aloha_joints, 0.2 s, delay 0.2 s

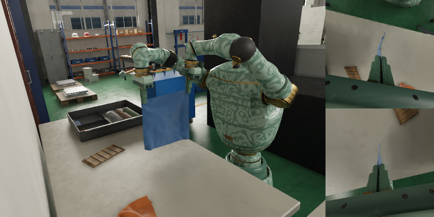R joints 136 5 -115 48 -97 123 -5, 615 -96 292, 0 -6 -100, 0 -100 6, 2. L joints 146 -2 -90 95 155 -101 126, 362 -97 293, 14 -5 -99, 1 100 -5, 2. Torso joints 212. Base. Camera 1016 752 570, -48 -82 -32, -85 52 -7
[2.555, -0.028, -1.566, 1.653, 2.702, -1.757, 2.207, 0.02, 2.381, 0.083, -2.008, 0.834, -1.698, 2.140, -0.081, 0.02, 0.212, 0.000, 0.000, 0.000]

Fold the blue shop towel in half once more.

[2.552, -0.029, -1.567, 1.649, 2.702, -1.758, 2.204, 0.00, 2.377, 0.077, -2.012, 0.820, -1.698, 2.143, -0.091, 0.00, 0.212, -0.050, 0.000, 0.000]
